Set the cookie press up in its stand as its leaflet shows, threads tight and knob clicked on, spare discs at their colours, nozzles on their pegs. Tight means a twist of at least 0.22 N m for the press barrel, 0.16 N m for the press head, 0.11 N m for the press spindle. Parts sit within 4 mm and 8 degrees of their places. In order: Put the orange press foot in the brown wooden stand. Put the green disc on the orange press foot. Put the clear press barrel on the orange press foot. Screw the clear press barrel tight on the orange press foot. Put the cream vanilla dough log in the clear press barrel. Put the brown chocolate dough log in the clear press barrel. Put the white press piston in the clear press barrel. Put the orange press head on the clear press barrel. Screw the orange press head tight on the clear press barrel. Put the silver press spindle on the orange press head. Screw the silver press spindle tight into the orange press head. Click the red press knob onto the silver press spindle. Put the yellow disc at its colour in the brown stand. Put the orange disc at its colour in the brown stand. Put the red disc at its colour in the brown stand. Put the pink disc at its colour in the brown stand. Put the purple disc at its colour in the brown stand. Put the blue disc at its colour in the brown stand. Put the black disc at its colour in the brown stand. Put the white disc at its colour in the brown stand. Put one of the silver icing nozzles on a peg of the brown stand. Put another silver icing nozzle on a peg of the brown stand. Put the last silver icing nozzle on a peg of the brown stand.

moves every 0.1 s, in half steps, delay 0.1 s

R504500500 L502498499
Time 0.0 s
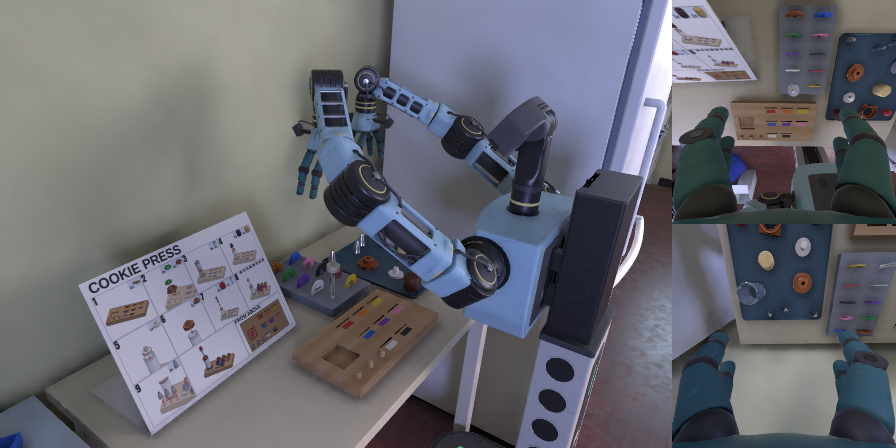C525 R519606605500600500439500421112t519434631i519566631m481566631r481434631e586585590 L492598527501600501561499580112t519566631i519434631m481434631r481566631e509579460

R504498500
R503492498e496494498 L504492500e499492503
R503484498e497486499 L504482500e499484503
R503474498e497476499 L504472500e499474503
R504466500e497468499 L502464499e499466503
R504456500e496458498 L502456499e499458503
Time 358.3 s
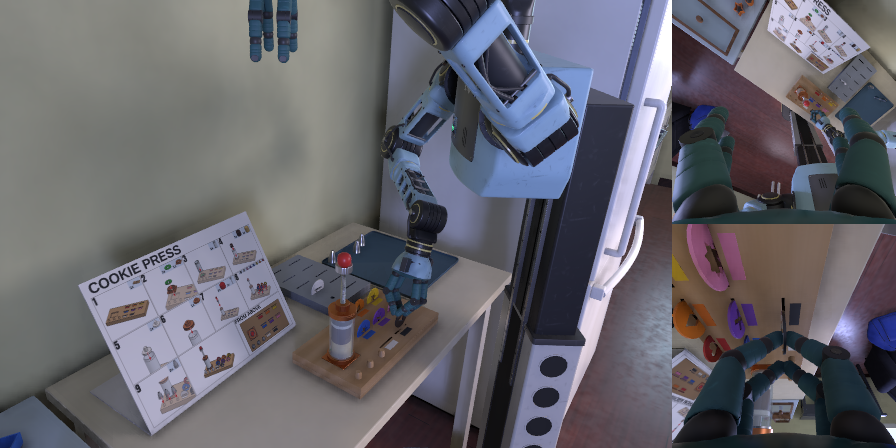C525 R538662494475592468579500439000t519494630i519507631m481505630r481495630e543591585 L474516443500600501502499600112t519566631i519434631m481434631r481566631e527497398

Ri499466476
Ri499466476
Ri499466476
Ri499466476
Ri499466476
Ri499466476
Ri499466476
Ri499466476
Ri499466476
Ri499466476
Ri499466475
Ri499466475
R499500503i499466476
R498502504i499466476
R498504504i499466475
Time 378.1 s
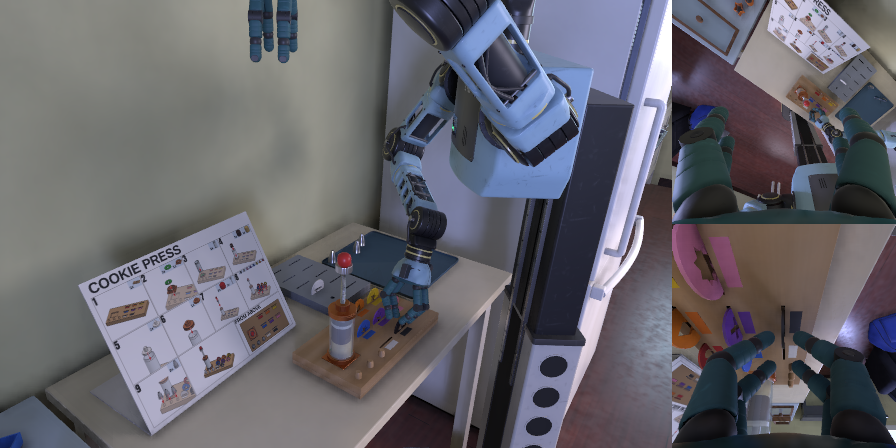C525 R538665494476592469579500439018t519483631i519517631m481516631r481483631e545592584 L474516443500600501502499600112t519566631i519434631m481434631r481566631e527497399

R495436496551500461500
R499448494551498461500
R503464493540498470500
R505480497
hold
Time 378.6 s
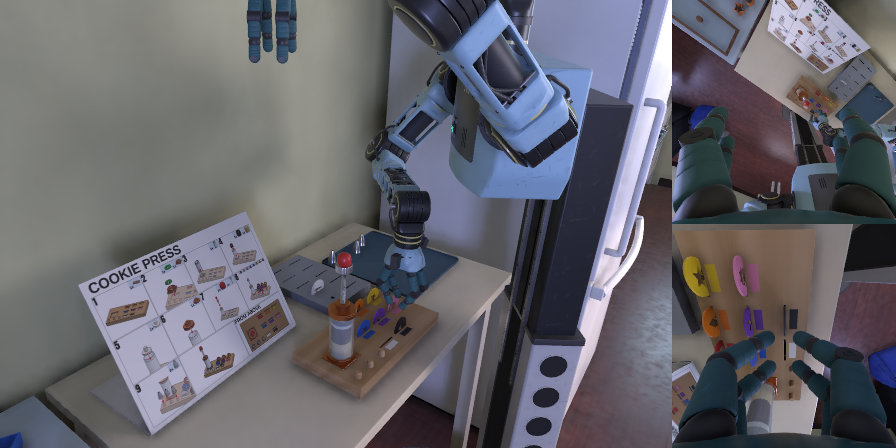C525 R537654494498600498579501439018t519483631i519517631m481516631r481483631e533592572 L474516442500600501502499600112t519566631i519434631m481434631r481566631e527497399

hold
hold
hold
B500503496
B501513484
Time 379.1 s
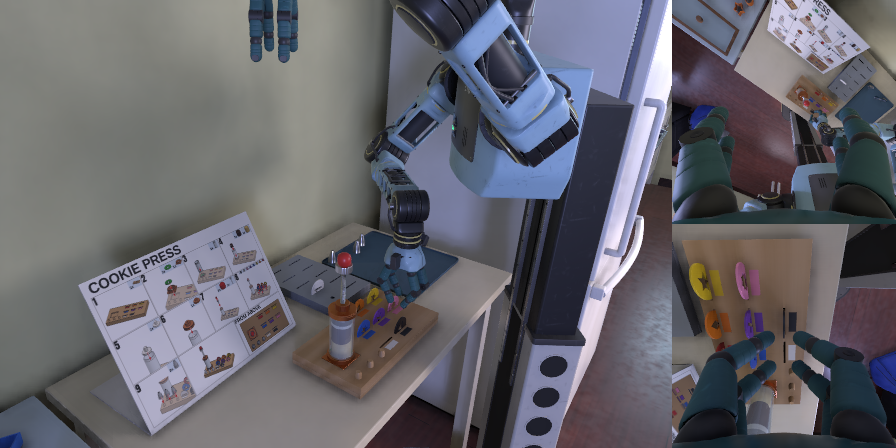C525 R538653494499600501579501439018t519483631i519517631m481516631r481483631e532592570 L474516443500600501503499600112t519566631i519434631m481434631r481566631e527497399

B503527467
B504539453
B505547444
B506549441
B506547443
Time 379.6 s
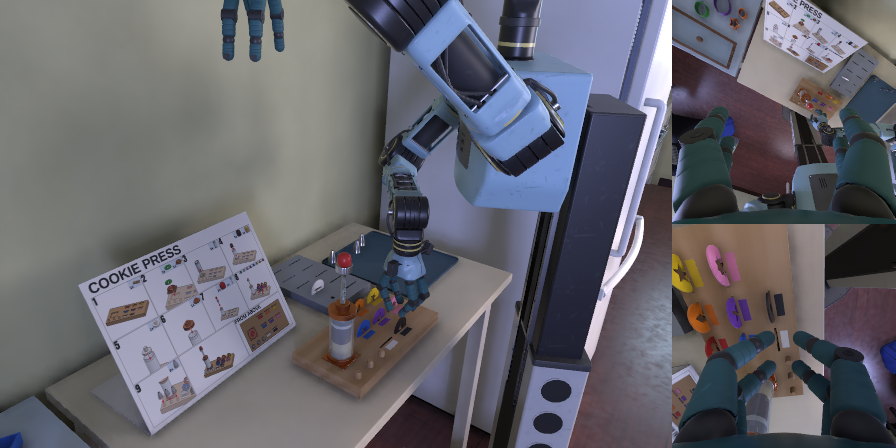C525 R536653484499600501569501428018t519483631i519517631m481516631r481483631e541592560 L466516443500600501518499598112t519566631i519434631m481434631r481566631e513497392

B505539452
B503528465
B501514482
hold
R507498503
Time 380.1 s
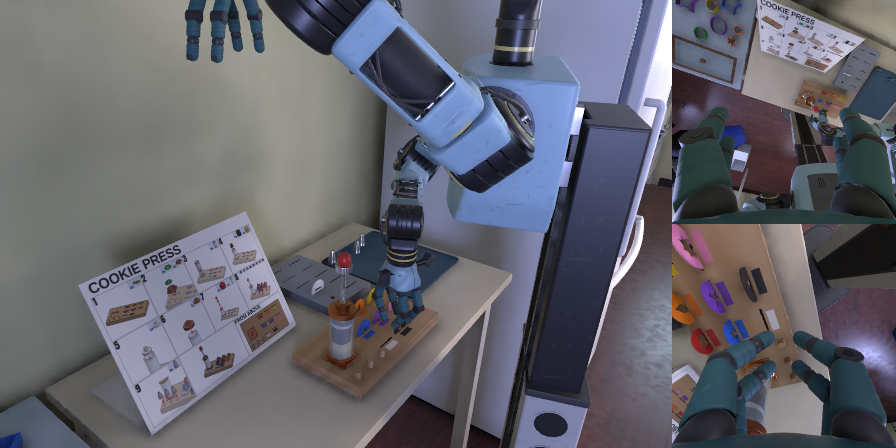C525 R533653475500600501559501419018t519483631i519517631m481516631r481483631e550592550 L457516444501600501531499595112t519566631i519434631m481434631r481566631e496497387

hold
hold
hold
hold
hold
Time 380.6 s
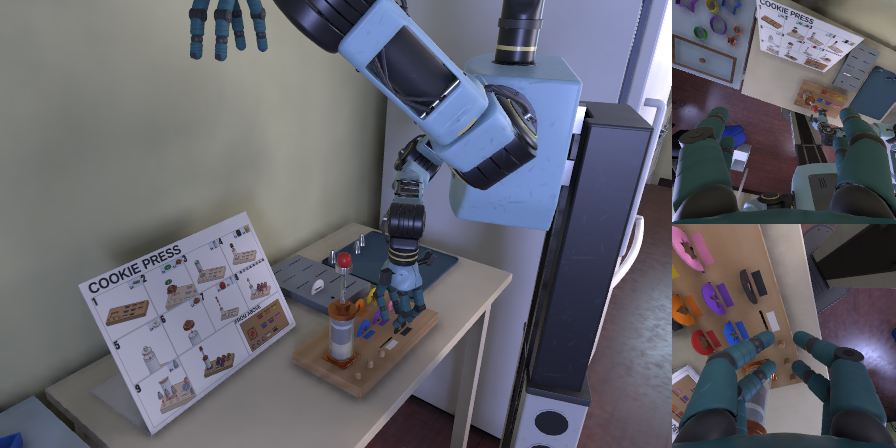C525 R533653475500600501559501419018t519483631i519517631m481516631r481483631e549592549 L458516444501600501531499595112t519566631i519434631m481434631r481566631e496497387

hold
hold
R503502501 L504500502
R502506499 L502506499
R502506499e500508500 L502508499e499508503
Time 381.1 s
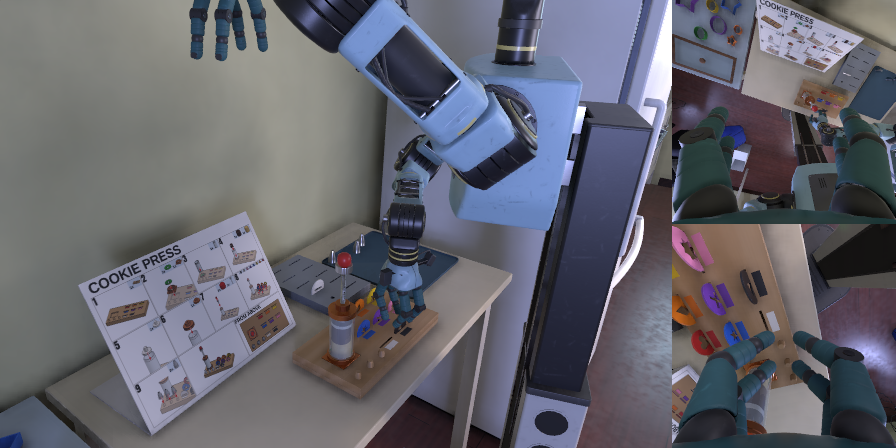C525 R534653475500600501559501419018t519483631i519517631m481516631r481483631e549592549 L458516444500600501531499595112t519566631i519434631m481434631r481566631e496497387

hold
hold
hold
hold
hold
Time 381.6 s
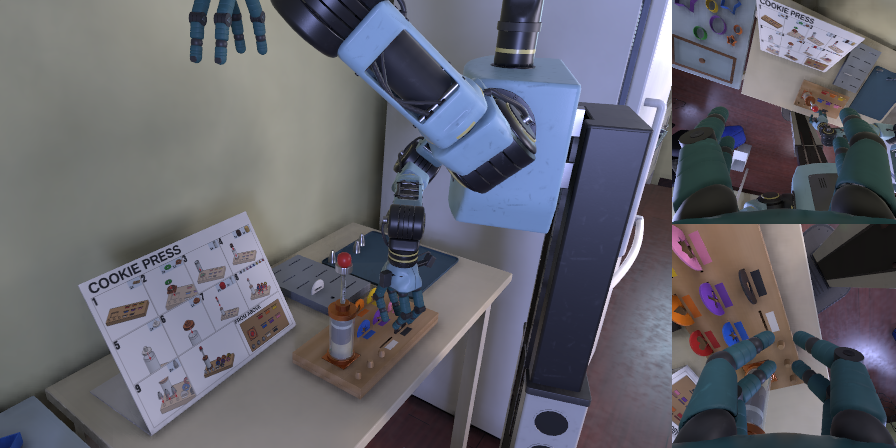C525 R534654475500600501559501419018t519483631i519517631m481516631r481483631e550593549 L458517444501600501531499595112t519566631i519434631m481434631r481566631e496498387

hold
R497480507t500502499i500497499m500498499r500503499
R489464516t500505498i500492497m500493498r500508497
R473458536500496500500t500502499i500497499m500498499r500503499
R458466557500494500500t500504499i500493498m500494498r500506498
R442480577500490500500t500506498i500490497m500491497r500509497
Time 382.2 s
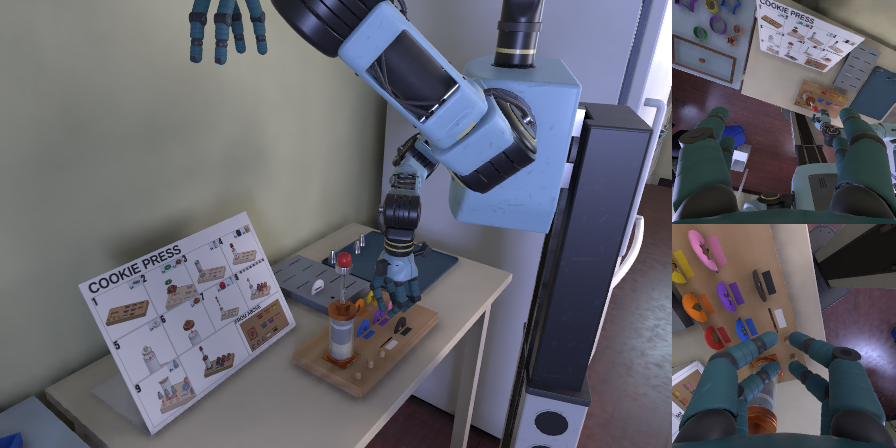C525 R530648479500600501560501420011t519486630i519513630m481513629r481488629e549591552 L458517444501600501531499595112t519566631i519434631m481434631r481566631e496498387

R431490590500488500500i500491497
R424498597500486500500t500497501i500505502m500505502r500495502
R423504600500484500500t500494502
R424506602500484500500t500494503r500492503
R426506603501484502500m500504502
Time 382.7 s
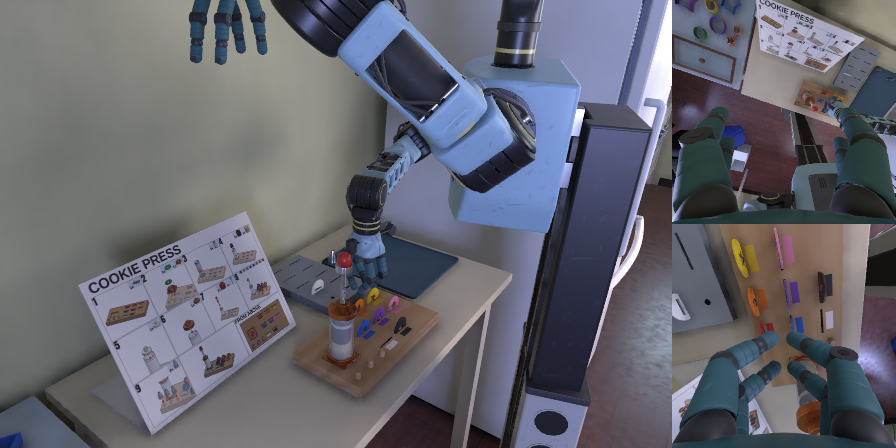C525 R514647499500600500568500426010t519486630i519512630m481513630r481488630e550581564 L458517444501600501531499595112t519566631i519434631m481434631r481566631e496498387

R423510603501484502500
R421516599501484502500
R421520597500484500500
R425520592501486502500
R436522583501488502500
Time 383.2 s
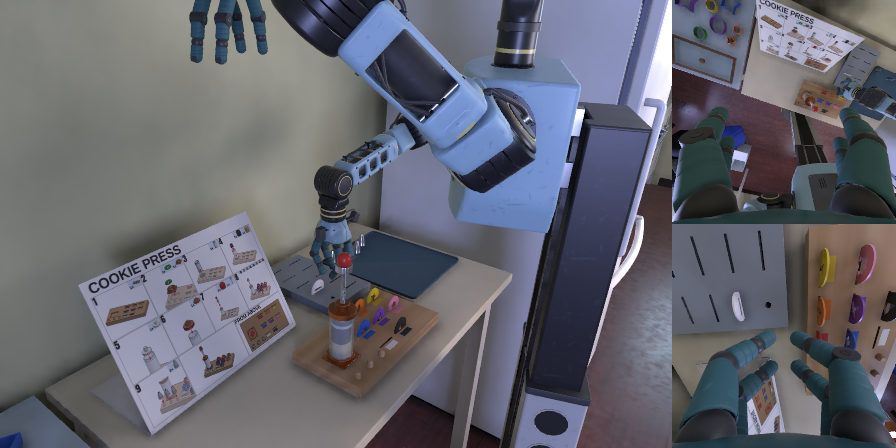C525 R497651521501600500576499435014t519484631i519514631m481515631r481485631e551574570 L458517444500600501531499595112t519566631i519434631m481434631r481566631e496498387

R449528570501492502500
R464532551
R478532533501498502500
R489522516
R495512508
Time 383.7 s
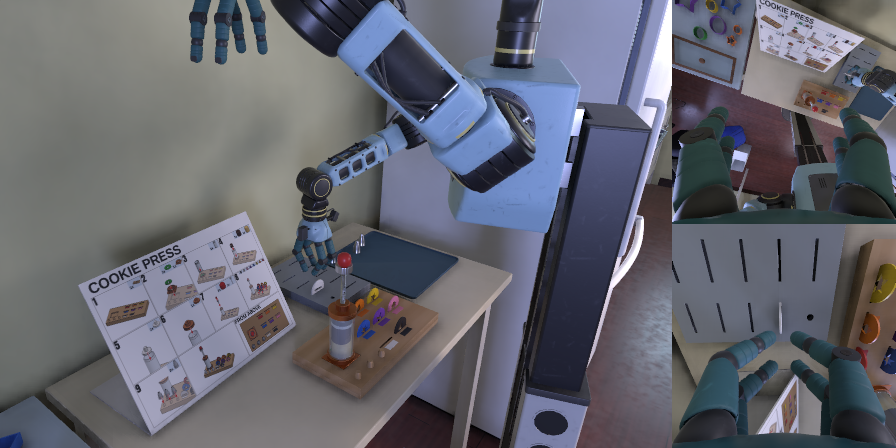C525 R487657534501600500579499439014t519484631i519514631m481515631r481485631e549574569 L458517444500600501531499595112t519566631i519434631m481434631r481566631e496498387

hold
R502500499
hold
hold
hold
hold
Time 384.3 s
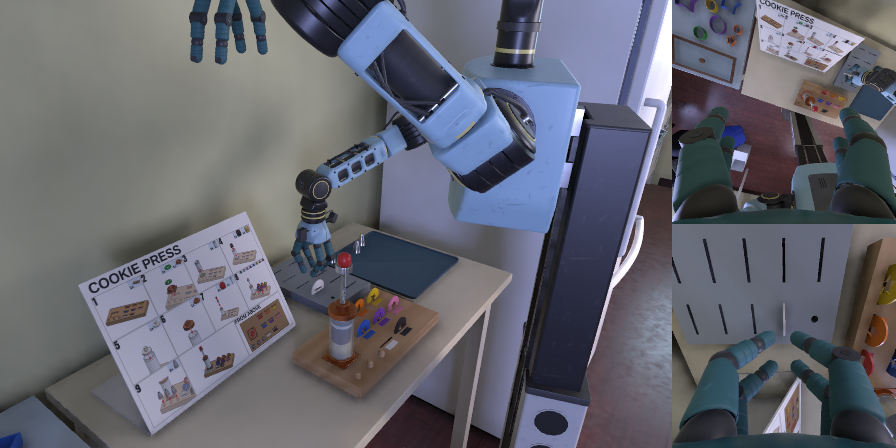C525 R486658535500600500579500439014t519484631i519514631m481515631r481485631e549575568 L458517444501600501531499595112t519566631i519434631m481434631r481566631e496498387

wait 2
R502518499
R499536498
R501548497
R502550499
R503544498
R502536499
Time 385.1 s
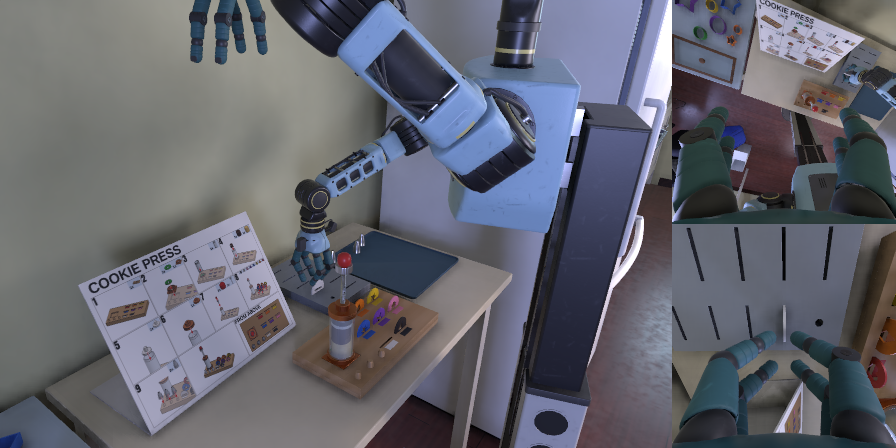C525 R486665535500600500579500439014t519484631i519514631m481515631r481485631e548578565 L458517444501600501531499595112t519566631i519434631m481434631r481566631e496498387

R502524499
hold
hold
hold
hold
hold
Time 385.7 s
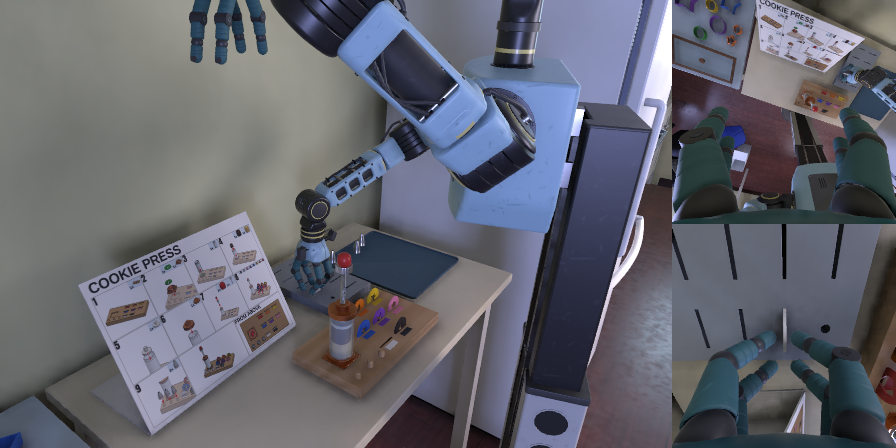C525 R486671535500600500579500439014t519484631i519514631m481515631r481485631e547580563 L458517444501600501531499595112t519566631i519434631m481434631r481566631e496498387

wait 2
Rt500506500i500496500m500494500r500505500
hold
Rt499506500i500496500
Rt499506499i500496500m500494499r500505500
Rt500506500i500496500m500494500r500505500
Ri500496500r500505500
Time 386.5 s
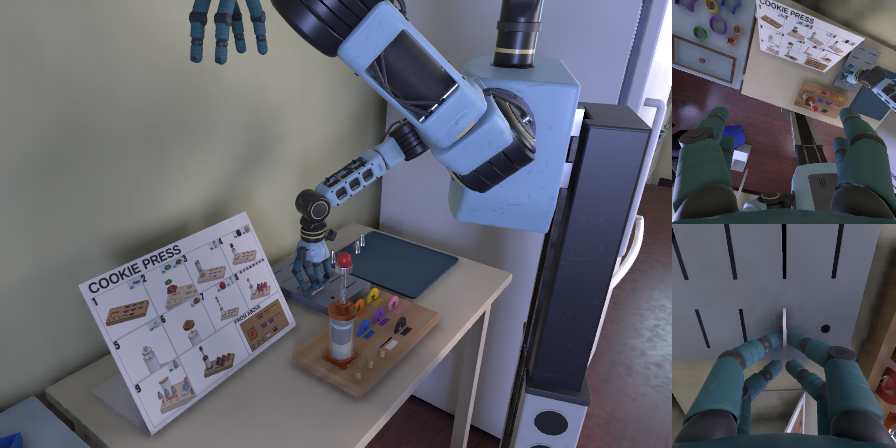C525 R486671535500600500579500439002t518492631i519510631m481508631r481491631e547580563 L458517444501600501531499595112t519566631i519434631m481434631r481566631e496498387

Rt500501500i500499500m500499500r500501500
Rt500508495i500486493m500488493r500512493
Rt500515490i500475485m500477485r500523485
Rt500520487i500468479m500471479r500530479
Ri500470480
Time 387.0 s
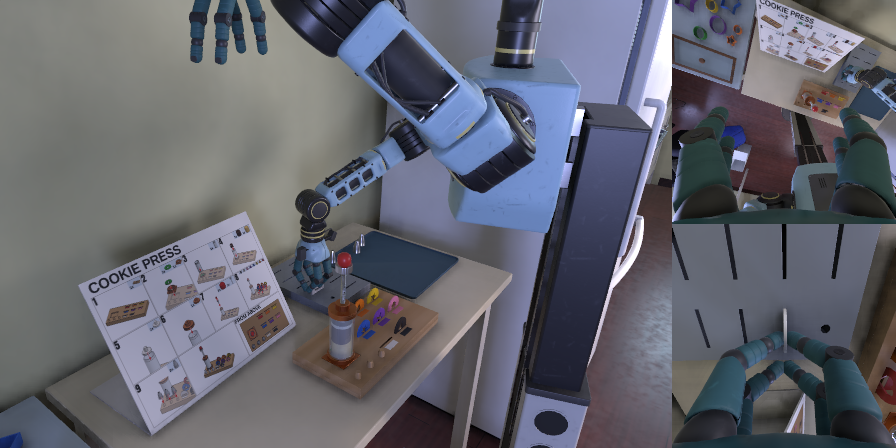C525 R486671535500600500579500439000t519495630i519508630m481505630r481494630e547580563 L458517444501600501531499595112t519566631i519434631m481434631r481566631e496498387

Rr500528481
R504488500
R506468499
R508446497
R508426495
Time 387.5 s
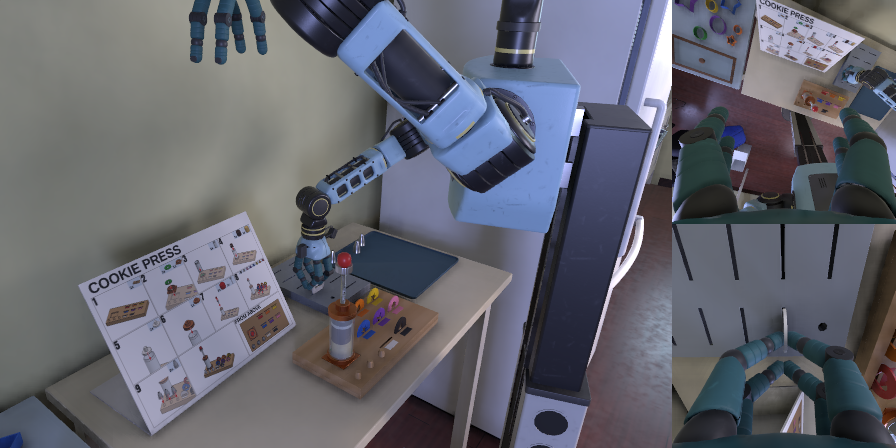C525 R486668534500600500579501439000t519495630i519508630m481504630r481495630e548579564 L458517444501600501531499595112t519566631i519434631m481434631r481566631e496498387

R519418478497500502500e513466532
R535422454492500505500
R555436433483500511500
R571452418476500518500
R580468410469500522500
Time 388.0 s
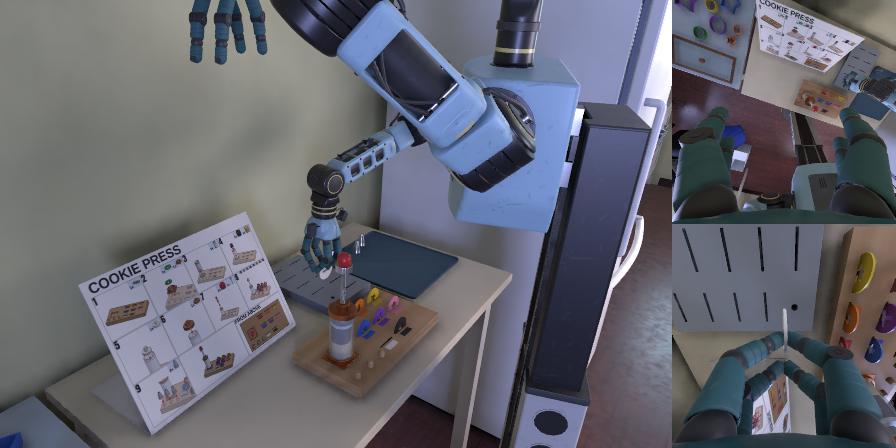C525 R493652526494600495579501439000t519495630i519508630m481504630r481495630e553573572 L458517444501600501531499595112t519566631i519434631m481434631r481566631e496498387

R585480406467500523500
R583490403466500521500
R581498400468500520500
R580502398475498516500
R581504400485498510500
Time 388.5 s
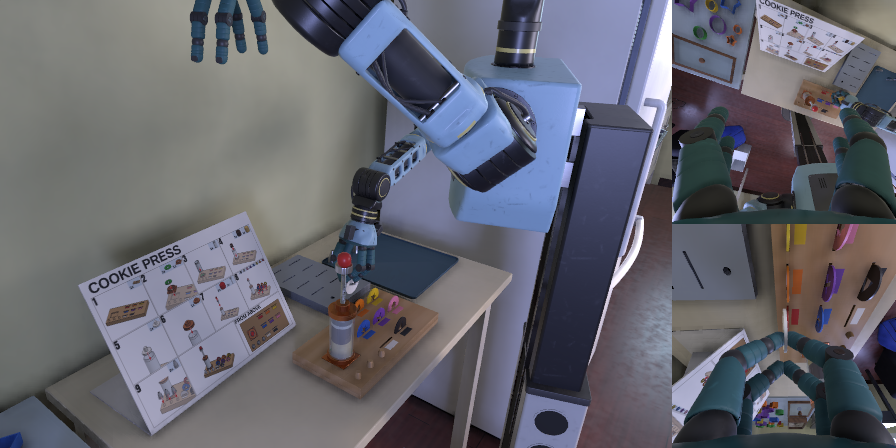C525 R510649505478594472579500439000t519495630i519508630m481504630r481495630e567574577 L458517444501600501531499595112t519566631i519434631m481434631r481566631e496498387

R579512403
R572522408497500502500
R561534420
R544546439
R532548461t500518490i501469480
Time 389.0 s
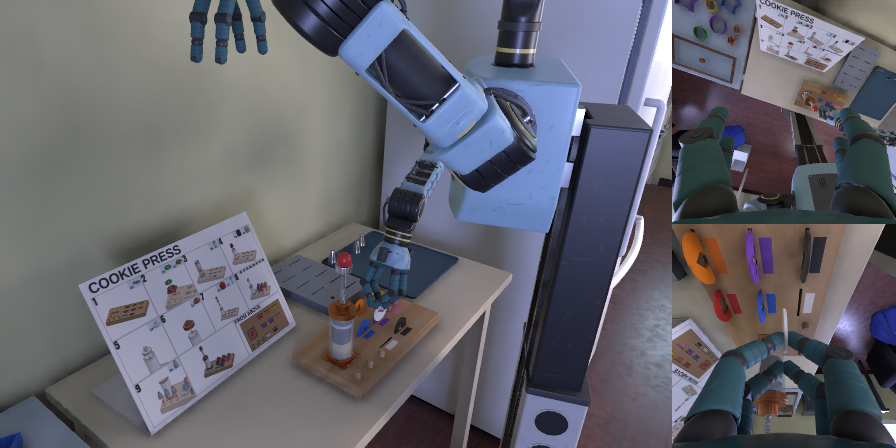C525 R525653485475591468579500439000t519495630i519508630m481504630r481495630e570584571 L458517444501600501531499595112t519566631i519434631m481434631r481566631e496498387

R521546480
R512534493
R507518496
R503508498
hold
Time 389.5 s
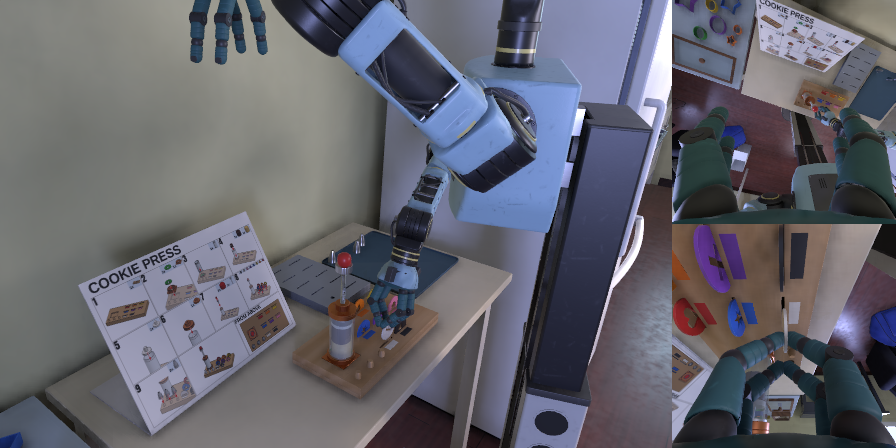C525 R528661481475591468579500439000t519495630i519508630m481504630r481495630e571589566 L458517444501600501531499595112t519566631i519434631m481434631r481566631e496498387

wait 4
Ri501469479
hold
hold
R498502501
R494504501
R493506500
R497506499
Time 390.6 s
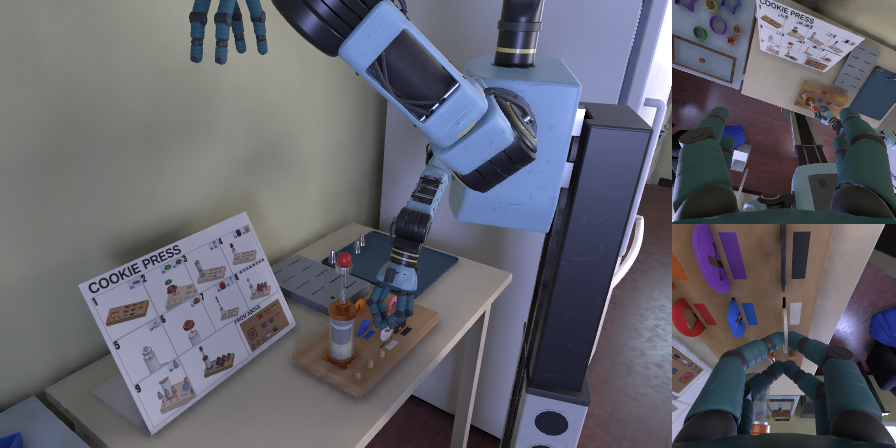C525 R528662481475591468579500439000t519495630i519508630m481504630r481495630e571589566 L458517444501600501531499595112t519566631i519434631m481434631r481566631e496498387

R502510499
R503514498
R503512498
R502508499
hold
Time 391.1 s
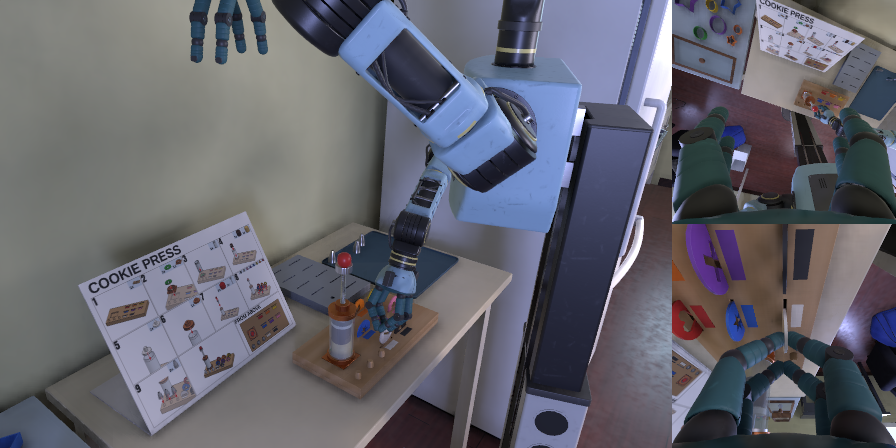C525 R527664481475591468579500439000t518495630i519508630m481504630r481495630e571590565 L458517444500600501531499595112t519566631i519434631m481434631r481566631e496498387

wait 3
Rt500517491i501469479
hold
hold
R500500500
R500492500
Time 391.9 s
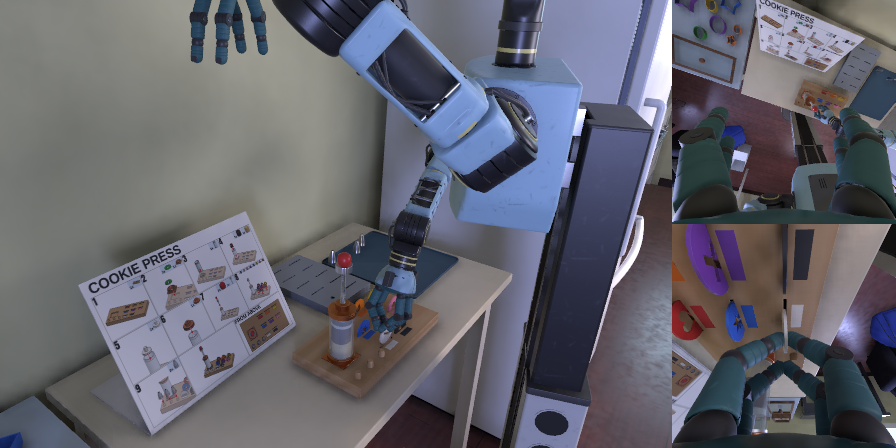C525 R527664481475591468579500439000t518495630i519508630m481504630r481495630e571590565 L458517444501600501531499595112t519566631i519434631m481434631r481566631e496498387

R500488500i501469478
R501486497
R503490498
R503494498
hold
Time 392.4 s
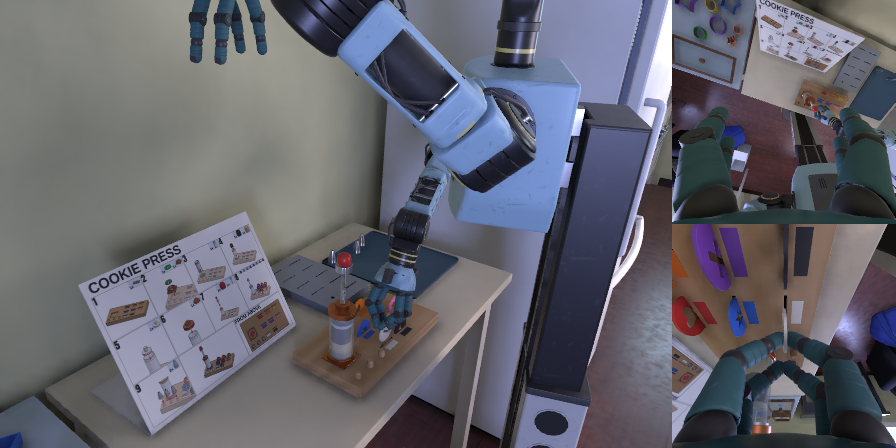C525 R527662481475591468579500439000t518495630i519508630m481504630r481495630e571590565 L458517444501600501531499595112t519566631i519434631m481434631r481566631e496498387

hold
hold
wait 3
R504506500
R504512500
R504516500
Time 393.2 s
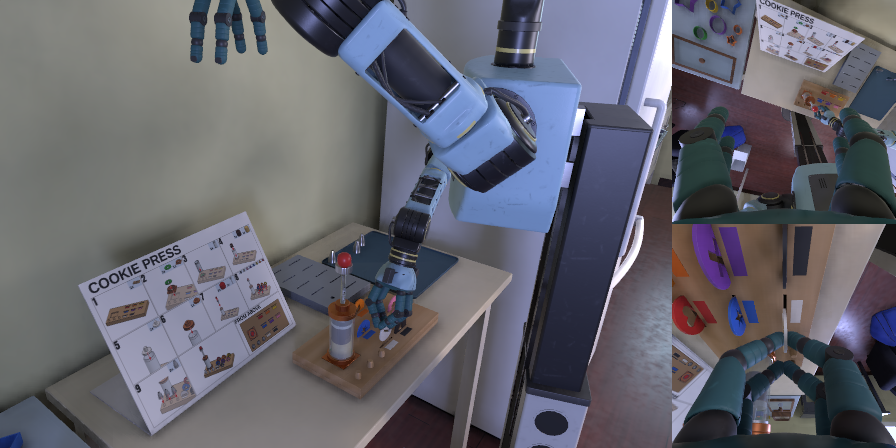C525 R527662481475591468579500439000t518495630i519508630m481504630r481495630e571590565 L458517444501600501531499595112t519566631i519434631m481434631r481566631e496498387

R502516499
R502512499
R503510501
hold
hold
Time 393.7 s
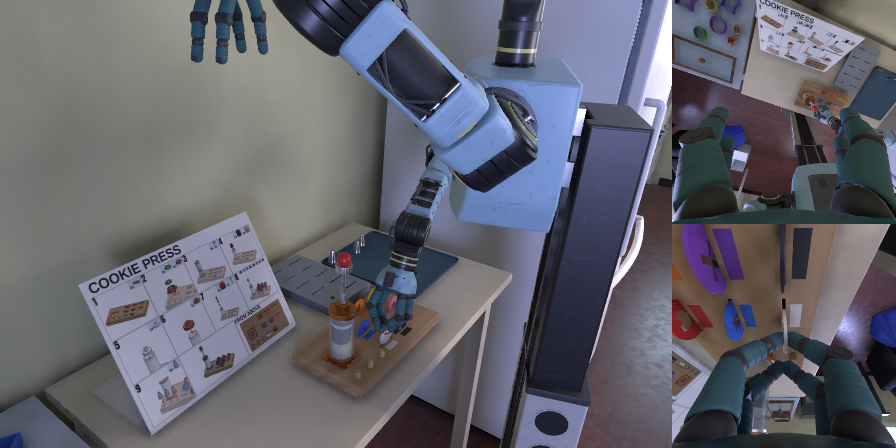C525 R528664481475591468579500439000t518495630i519508630m481504630r481495630e571590565 L458517444500600501531499595112t519566631i519434631m481434631r481566631e496498387

hold
hold
hold
R502500499
R502494499
R502490499
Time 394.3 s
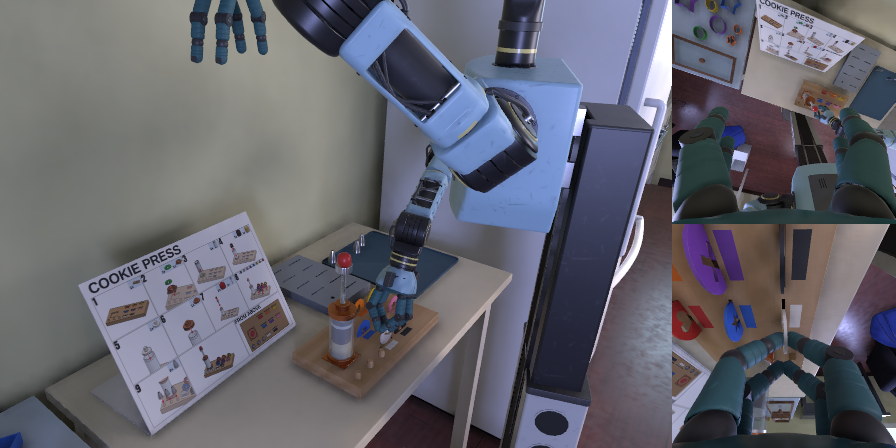C525 R528664481475591468579500439000t518495630i519508630m481504630r481495630e571590565 L458517444501600501531499595112t519566631i519434631m481434631r481566631e496498387

R503490501
R503492501
hold
hold
hold
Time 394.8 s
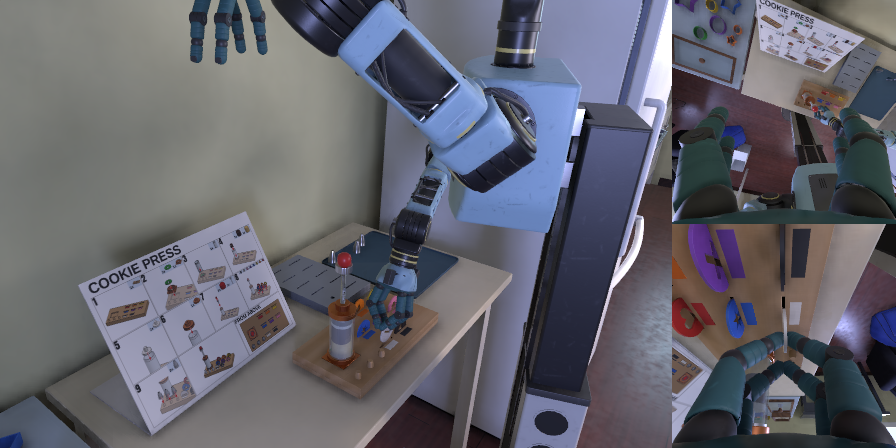C525 R528662481475591468579500439000t518495630i519508630m481504630r481495630e571590565 L458517444501600501531499595112t519566631i519434631m481434631r481566631e496498387

hold
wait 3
R501504497i501469478
R501508497
R501514497
R503518501
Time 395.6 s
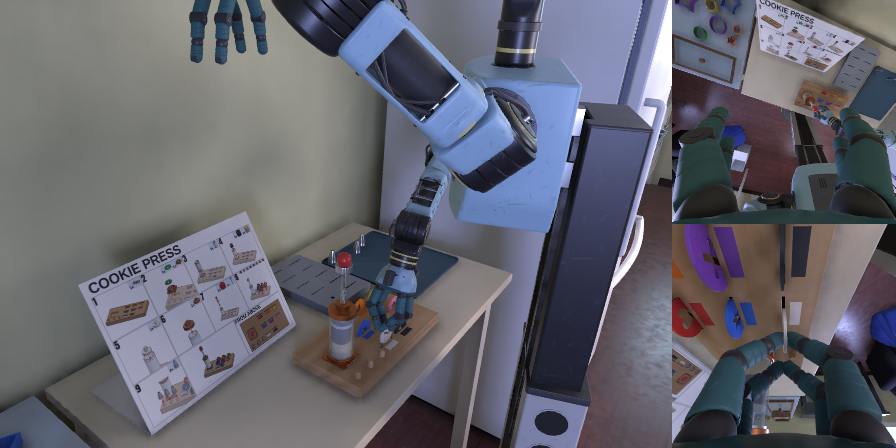C525 R527663480475591468579500439000t518495630i519508630m481504630r481495630e571590565 L458517444501600501531499595112t519566631i519434631m481434631r481566631e496498387

R503514501
R503508501
hold
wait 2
Rt500517491i501469478
Ri501469478
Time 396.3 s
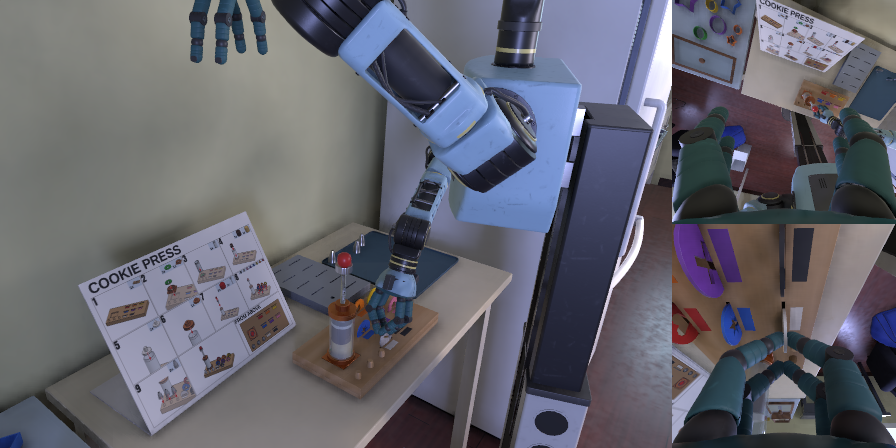C525 R528665481475591468579500439000t518495630i519508630m481504630r481495630e571591564 L458517444501600501531499595112t519566631i519434631m481434631r481566631e496498387

Ri501469478
Ri501469478
Ri501469478
Ri501469478
Ri501469478
R502498499i501469478
R502490499i501469478
R498484501i501469478
R479482516i501469478
R461486529i501469478
R463490528i501469478
R477496517i501469478
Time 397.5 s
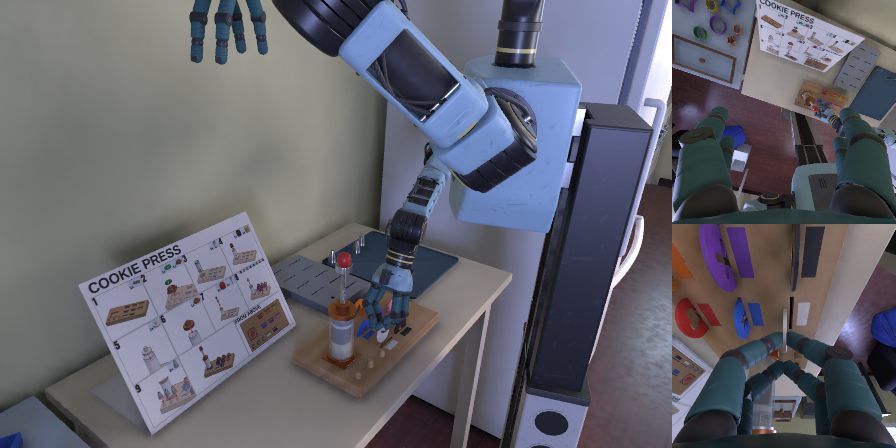C525 R524663483475591468579500439000t518495630i519507630m481504630r481495630e570589566 L458517444500600501531499595112t519566631i519434631m481434631r481566631e496498387

Ri501469478
Ri501469478
Ri501469478
Ri501469478
Ri501469478
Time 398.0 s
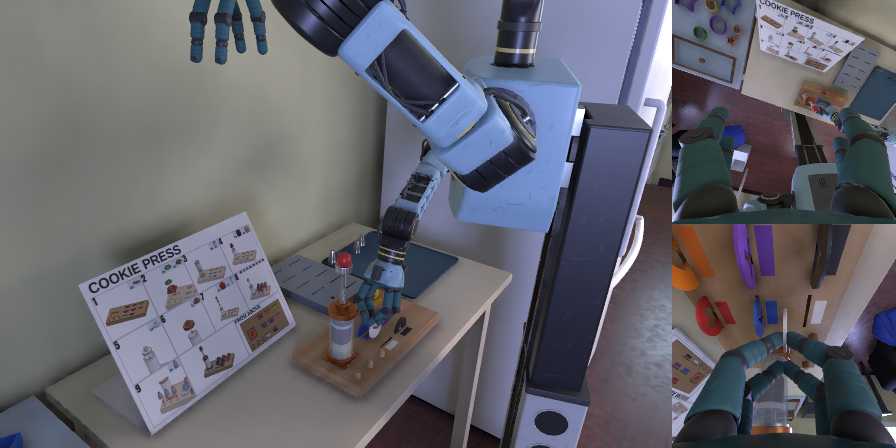C525 R521662485475591468579500439000t518495630i519507630m481504630r481495630e569588567 L458517444501600501531499595112t519566631i519434631m481434631r481566631e496498387

Ri501469478
Ri501469478
Ri501469478
Ri501469478
Ri501469478
Ri501469478
Ri501469478
Ri501469478
R501498502i501469478
R491496508i501469478
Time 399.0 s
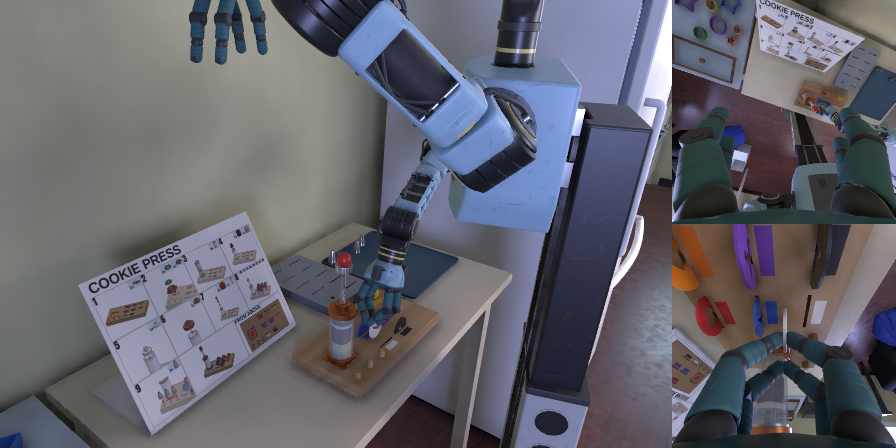C525 R521663485475591468579500439000t518495630i519507630m481504630r481495630e569588567 L458517444501600501531499595112t519566631i519434631m481434631r481566631e496498387

R479492516i501469478
R472490523i501469478
R473488524i501469478
R479496520i501469478
R489504512i501469478
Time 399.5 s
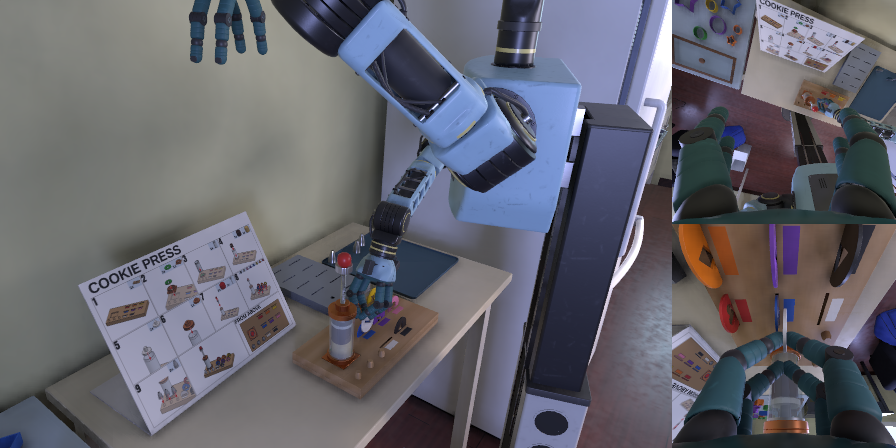C525 R516661489475591468579500439000t518495630i519507630m481504630r481495630e567586568 L458517444501600501531499595112t519566631i519434631m481434631r481566631e496498387

R494508506i502469478
Ri502469478
Ri502469478
Ri502469478
Ri502469478
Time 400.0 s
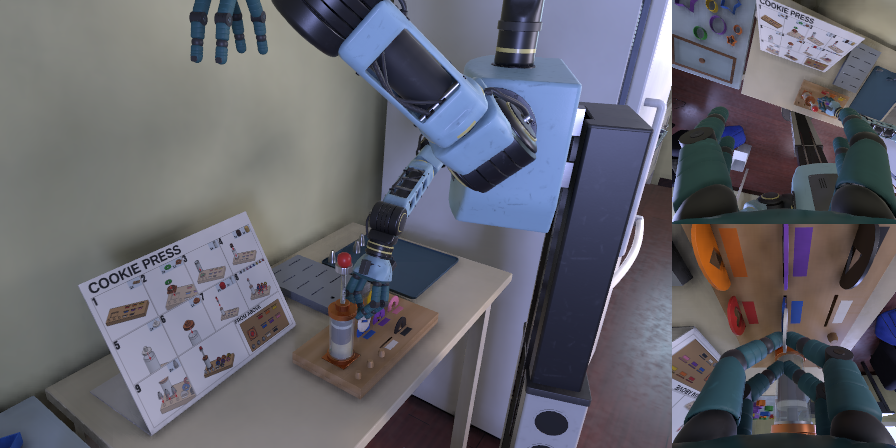C525 R515662490475591468579500439000t518495630i519507630m481504630r481495630e567585568 L458517444501600501531499595112t519566631i519434631m481434631r481566631e496498387

Ri502469478
Ri502469478
Ri502469478
Ri502469478
Ri502469478
Ri502469478
Ri502469478
Ri502469478
Ri502469478
Ri502469478
R503500498i502469478
R515498490i502469478
R528494480i502469478
R540492473i502469478
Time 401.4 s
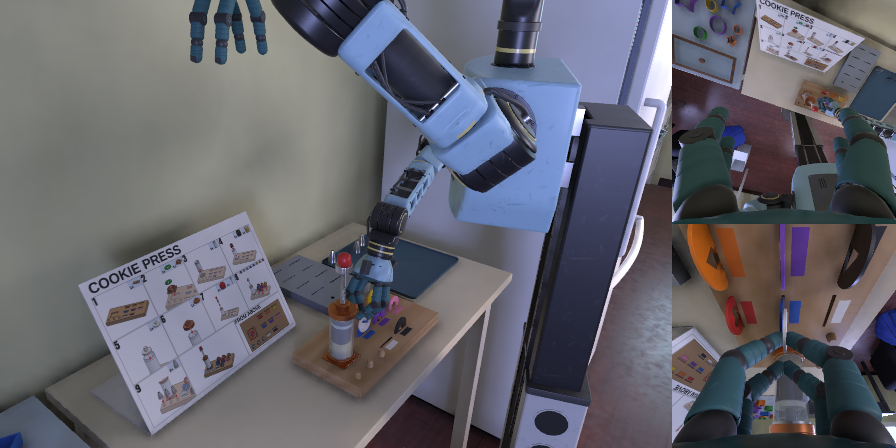C525 R516662489475591468579500439000t518495630i519507630m481504630r481495630e567585568 L458517444501600501531499595112t519566631i519434631m481434631r481566631e496498387

R543492471i502469478
R543492471i502469478
R541494472i502469478
R533500477i502469478
R523508483i502469478
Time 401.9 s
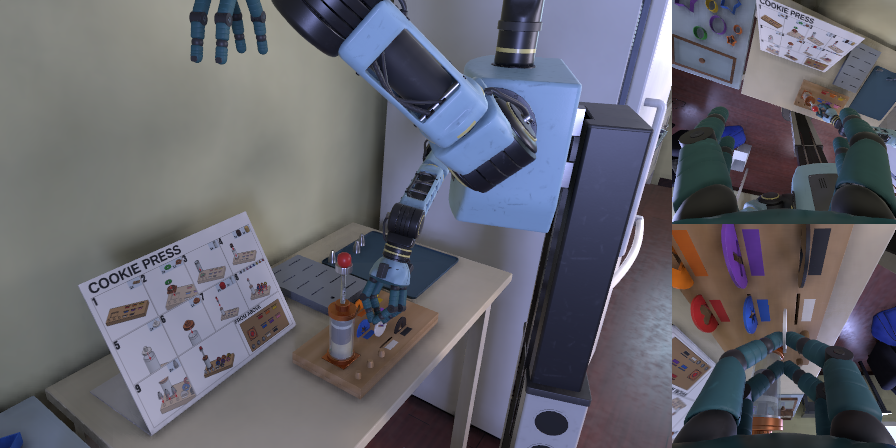C525 R525660483475591468579500439000t518494630i519507630m481504630r481495630e570588567 L458517444501600501531499595112t519566631i519434631m481434631r481566631e496498387

R514510492i502469478
Ri502469478
Ri502469478
Ri502469478
Ri502469479
Ri502469479
Rt500518490i502470479
Ri502470479
Ri502470479
Ri502470479
Ri502470479
Ri502470479
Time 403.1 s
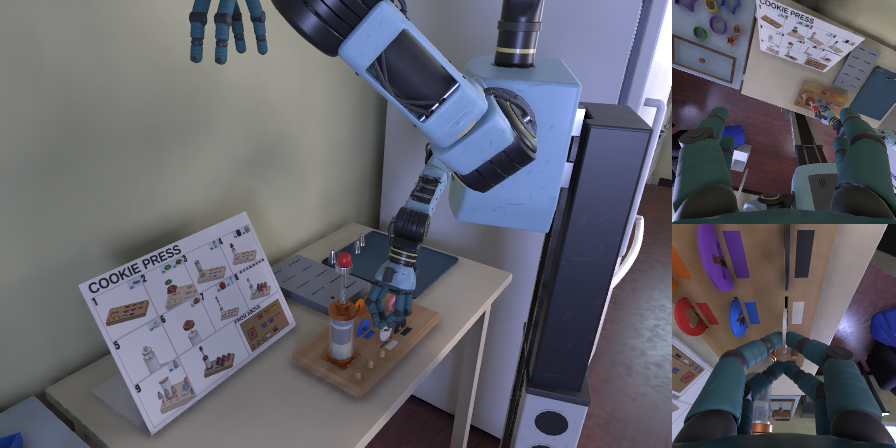C525 R527662482475591468579500439000t518494630i519507630m481504630r481495630e571589566 L458517444501600501531499595112t519566631i519434631m481434631r481566631e496498387

Ri502470479
Ri502470479
Ri502470479
R500498500i502470479
R488496507i502470479
R475494516i502470479
R465492524i502470479
R462492526i502470479
R460492527i502470479
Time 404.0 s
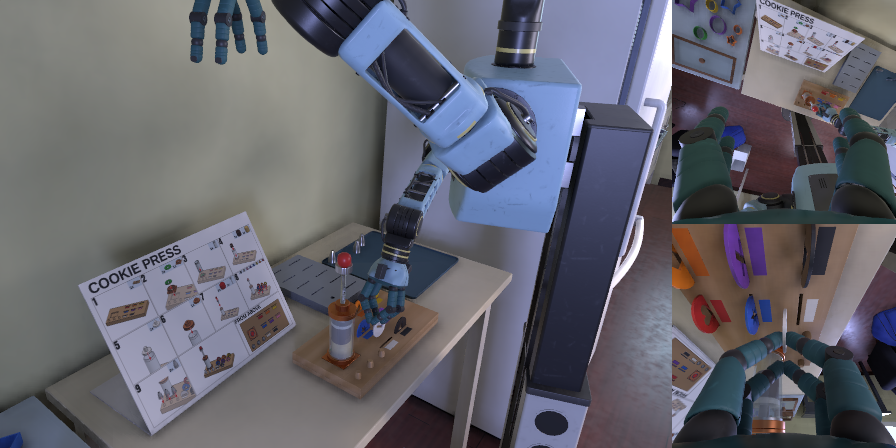C525 R522661484475591468579500439000t518494630i519507630m481504630r481495630e569588567 L458517444501600501531499595112t519566631i519434631m481434631r481566631e496498387

R462494526i502470479
R471502521i502470479
R482508513i502470479
R493510507i502470479
R498506504i502470479
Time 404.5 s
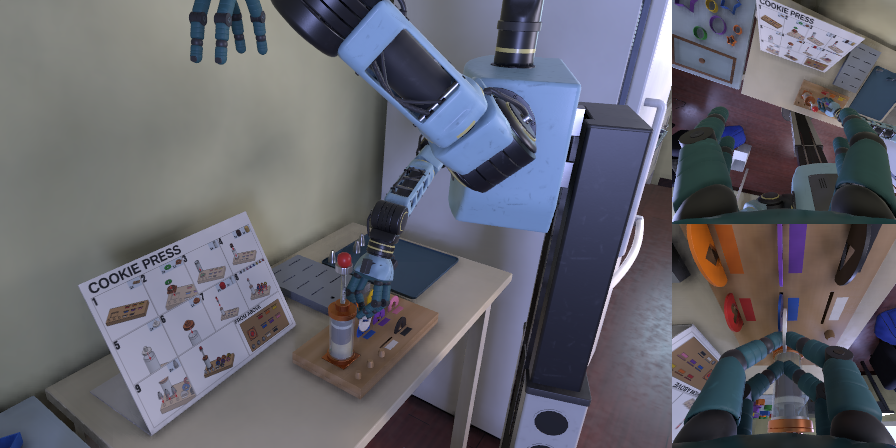C525 R516661489475591468579500439000t518494630i519507630m481504630r481495630e567585568 L458517444501600501531499595112t519566631i519434631m481434631r481566631e496498387

Ri502470479
R500500500i502470479
Ri502470479
Ri502470479
Ri502470479
Ri502470479
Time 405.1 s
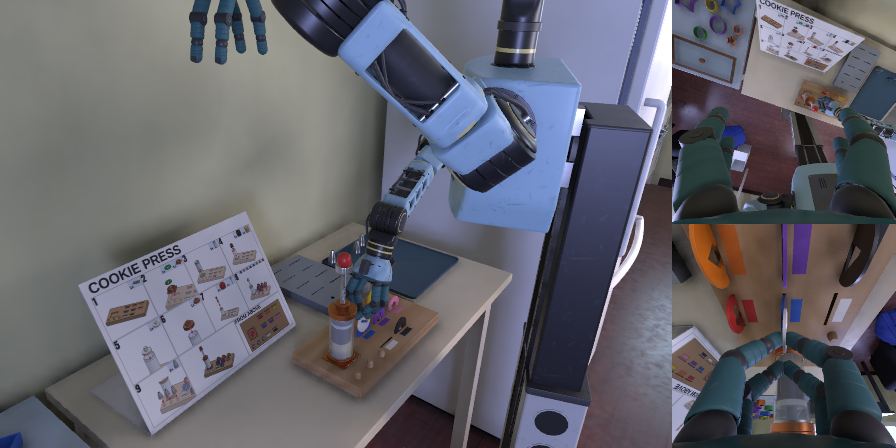C525 R515662489475591468579500439000t518494630i519507630m481504630r481495630e566585568 L458517444501600501531499595112t519566631i519434631m481434631r481566631e496498387

Ri502470479
Ri502470479
Ri502470479
Ri502470479
Ri502470479
Ri502470479
Ri502470479
Ri502470479
R501502502i502470479
R502504503i502470479
R500506504i502470479
R502508503i502470479
R502514503i502470479
R502516503i502470479
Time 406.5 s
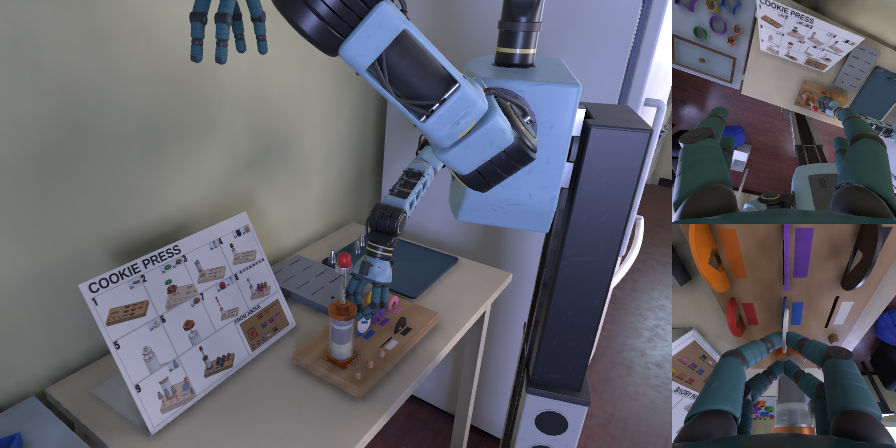C525 R515663490475591468579500439000t518494630i519507630m481504630r481495630e567585568 L458517444501600501531499595112t519566631i519434631m481434631r481566631e496498387

R502514503i502470479
Ri502470480
Ri502470480
R499510503i502470480
Ri502470480
Ri502470480
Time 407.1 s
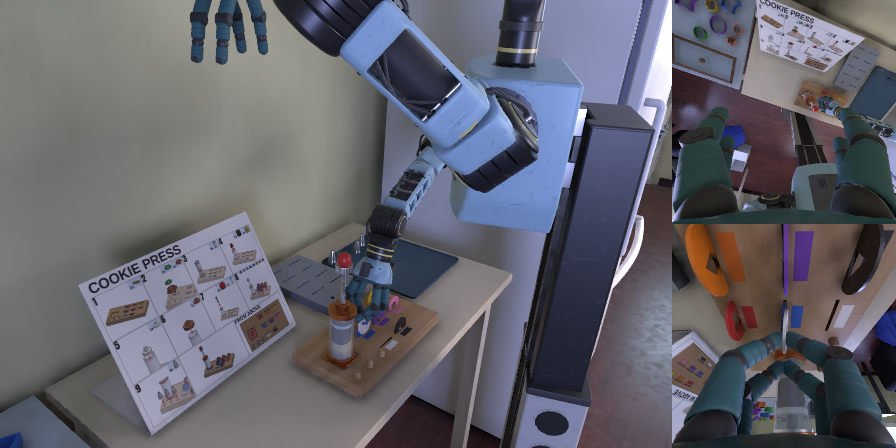C525 R515664490475591468579500439000t518495630i519507630m481504630r481495630e567586568 L458517444500600501531499595112t519566631i519434631m481434631r481566631e496498387

Ri502470480
Ri502470480
Ri502470480
Ri502470480
Ri502470480
Ri502470480
Ri502470480
Ri502470480
Ri502470480
R499508503i502470480
R499500503i502470480
R502492499i502470480
R519488486i502470480
R537486472i502470480
R538490474i502470480
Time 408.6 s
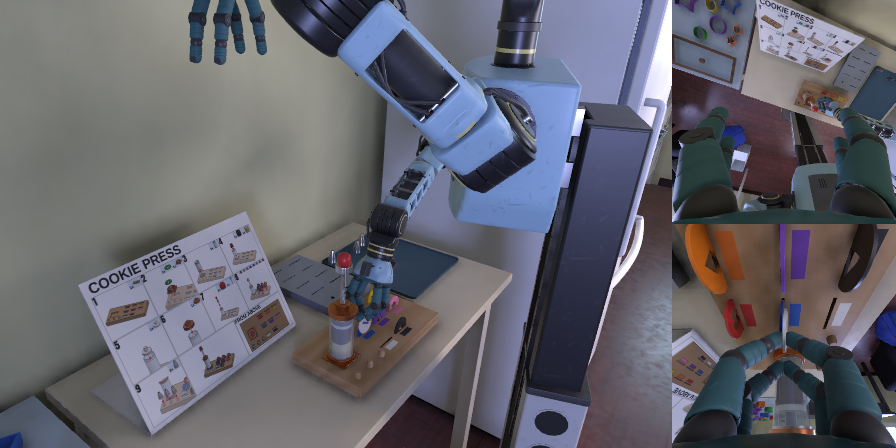C525 R517663489476591468579500439000t518494630i519507630m481504630r481495630e567586568 L458517444501600501531499595112t519566631i519434631m481434631r481566631e496498387

R524496482i502470480
Ri502470480
Ri503470480
Ri503470480
Ri503470480
